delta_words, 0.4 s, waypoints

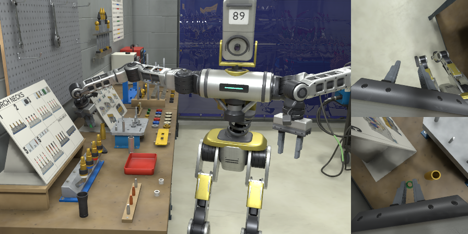R -425 544 1667, 20 91 37, 89 0 -46, 17. L 380 436 1054, 0 100 0, -72 0 69, 47. Base. Camera 618, 0 29 96, 100 -1 0

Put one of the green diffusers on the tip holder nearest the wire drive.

R right 10 up 30 near 31 ccw 7 close 8 L right 0 B500500500
